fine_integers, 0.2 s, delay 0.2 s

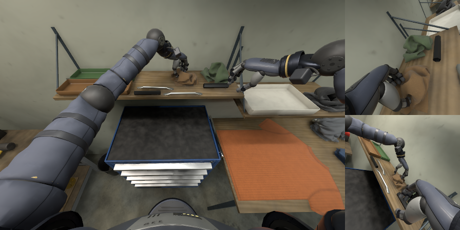R 506 -241 1391, 26 23 -94, 72 61 34, 26, tips 15 26 124, 21 67 126, 4 67 125, -13 68 122, -27 70 109. L 718 -44 1327, 10 -11 -99, -65 74 -15, 43, tips 15 -18 125, 21 -76 126, 4 -76 125, -13 -76 122, -28 -78 109. Base. Head 0 49. Camera 128 0 1647, 66 0 -75, 0 -100 0
50646,-24102,139121,12439,26844,4795,2600,1476,2616,12420,2079,6705,12564,399,6726,12483,-1256,6802,12179,-2746,6982,10942,71821,-4400,132688,-10876,28820,-2175,4311,1492,-1764,12465,2081,-7574,12552,397,-7576,12507,-1266,-7610,12182,-2785,-7805,10914,0,0,0,10,8488

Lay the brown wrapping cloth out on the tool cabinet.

50660,-24110,139112,12440,26845,4794,2575,1460,2629,12431,2077,6700,12492,398,6666,12450,-1258,6796,12182,-2736,6998,10946,71847,-4388,132699,-10885,28816,-2172,2620,1501,-2698,12466,2079,-6601,12553,399,-6705,12510,-1264,-6626,12181,-2790,-6921,10915,1,0,-3,10,8477
